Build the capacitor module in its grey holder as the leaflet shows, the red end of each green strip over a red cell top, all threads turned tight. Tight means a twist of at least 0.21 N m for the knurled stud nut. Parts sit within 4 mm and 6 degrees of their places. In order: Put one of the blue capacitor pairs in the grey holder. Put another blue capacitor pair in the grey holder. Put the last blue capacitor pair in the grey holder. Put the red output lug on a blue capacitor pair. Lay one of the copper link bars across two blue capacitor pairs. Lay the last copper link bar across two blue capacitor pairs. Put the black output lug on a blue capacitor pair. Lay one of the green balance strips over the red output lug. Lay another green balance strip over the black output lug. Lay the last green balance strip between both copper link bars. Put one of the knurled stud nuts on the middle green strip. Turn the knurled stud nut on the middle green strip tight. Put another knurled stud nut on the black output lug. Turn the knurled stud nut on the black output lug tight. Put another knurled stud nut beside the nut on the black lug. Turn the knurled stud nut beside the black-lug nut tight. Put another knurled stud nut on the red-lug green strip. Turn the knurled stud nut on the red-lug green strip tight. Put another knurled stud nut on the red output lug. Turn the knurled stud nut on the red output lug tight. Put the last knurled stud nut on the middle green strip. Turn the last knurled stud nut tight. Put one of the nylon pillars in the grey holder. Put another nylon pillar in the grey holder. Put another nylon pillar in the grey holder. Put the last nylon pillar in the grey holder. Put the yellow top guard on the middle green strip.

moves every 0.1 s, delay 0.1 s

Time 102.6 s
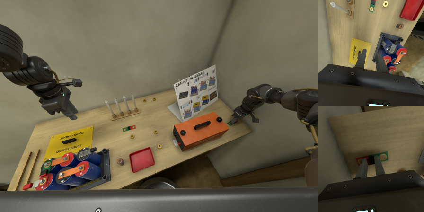C549 R637669359501600500412500453020e630564308 L406597318500600500538500407027e362515279

R481468496500486500500
R469457493500477500500
R461451490500471500500
R458449490500468500500
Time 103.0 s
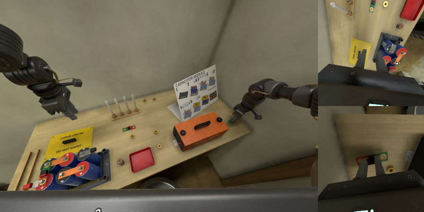C549 R628656357501600500425501434020e635553304 L406597318500600500538500407027e361514279

R457451490499467501500
R456453490499466501500
R451459489499463500500e492471504
R445470487499458500500e486475510
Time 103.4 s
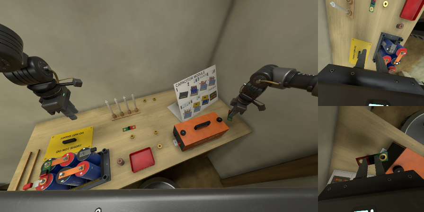C549 R611637353500600501462501407020e635541303 L406597318500600500538500407027e362515279

R438480486499453500500e480480516
R436486485499452500500e476485520
R435490486499452500500e472487523
R436492486499451501500e468487524
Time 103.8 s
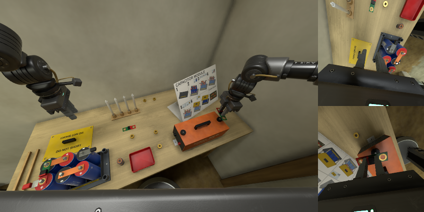C549 R587628347501600501525501403020e626533310 L407597318500600500538500407027e362514279

R436494486500451501500e462488525
R436494485500451501500
R436494485500452500500
R436495486500452500500
